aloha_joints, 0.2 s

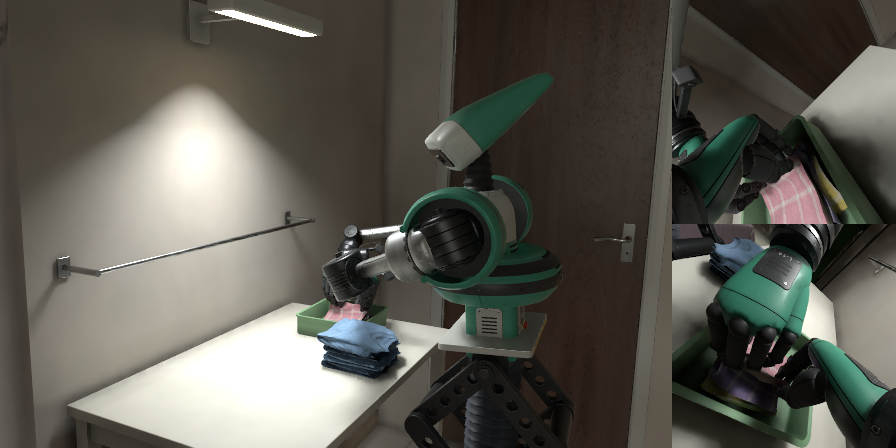R joints 69 60 -75 72 120 -72 -86, 501 -316 889, 1 3 -100, 6 100 3, 0, tips 15 36 125, 21 51 126, 4 50 126, -13 47 122, -28 49 109. L joints 68 -13 -85 62 -113 42 155, 417 -313 891, 22 -13 -97, 6 99 -12, 0, tips 13 -37 125, 21 -54 126, 4 -50 127, -12 -47 121, -27 -49 109. Torso joints 294. Base. Camera -242 1321 1414, 42 -90 -15, -91 -42 1
[1.194, -0.233, -1.478, 1.079, -1.974, 0.736, 2.711, 0.00, 0.013, -0.037, 0.125, 0.021, -0.054, 0.126, 0.004, -0.050, 0.127, -0.012, -0.047, 0.121, -0.027, -0.049, 0.109, 1.203, 1.054, -1.316, 1.264, 2.092, -1.258, -1.497, 0.00, 0.015, 0.036, 0.125, 0.021, 0.051, 0.126, 0.004, 0.050, 0.126, -0.013, 0.047, 0.122, -0.028, 0.049, 0.109, 0.294, 0.000, 0.000, 0.000]

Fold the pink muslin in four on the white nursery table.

[1.217, -0.204, -1.466, 1.128, -1.967, 0.774, 2.731, 0.00, 0.016, -0.056, 0.118, 0.020, -0.044, 0.122, 0.004, -0.042, 0.123, -0.012, -0.048, 0.122, -0.027, -0.049, 0.109, 1.219, 1.059, -1.309, 1.301, 2.081, -1.261, -1.455, 0.00, 0.017, 0.055, 0.118, 0.020, 0.041, 0.121, 0.005, 0.045, 0.123, -0.013, 0.048, 0.122, -0.028, 0.049, 0.109, 0.294, 0.000, 0.000, 0.000]
